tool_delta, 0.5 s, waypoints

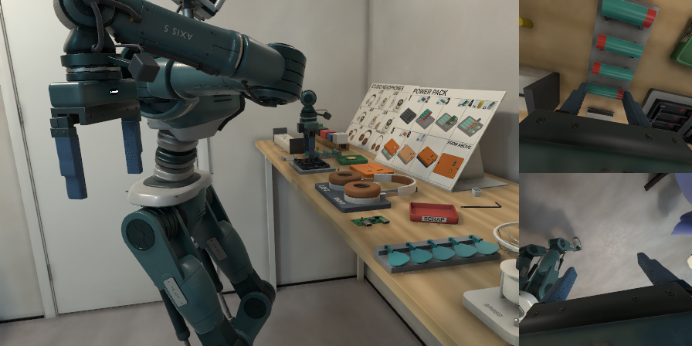R -202 124 515, 0 100 0, -27 0 -96, 110. L 185 322 1607, 0 100 0, 17 0 -99, 64. Base. Camera 1200, -1 24 97, 100 4 0

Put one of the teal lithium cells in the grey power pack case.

L490525459500500500490 B500500500
